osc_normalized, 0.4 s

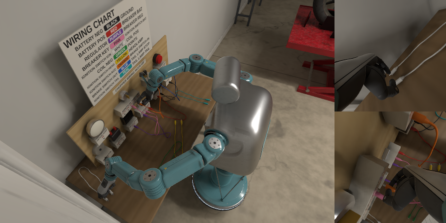R 603 117 1029, 35 85 -39, -2 -41 -91, 2, tips 18 34 106, 18 57 107, 6 45 63. L 514 593 834, -5 0 -100, -14 -99 0, 10, tips 18 -29 106, 18 -65 108, 6 -44 74. Base. Camera 15 678 1927, 35 -52 -78, -87 -49 -6

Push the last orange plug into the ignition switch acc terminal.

[0.045, 0.011, -0.004, 0.000, 0.034, 0.017, 1.00, 0.000, 0.000, 0.000, 0.000, 0.000, 0.000, 0.000, 0.000, 0.000, 0.000, 0.000, 0.000, 0.000, 0.000, 0.000, 0.79, 0.000, 0.000, 0.000, 0.000, 0.000, 0.000, 0.000, 0.000, 0.000, 0.000, 0.000, 0.000]
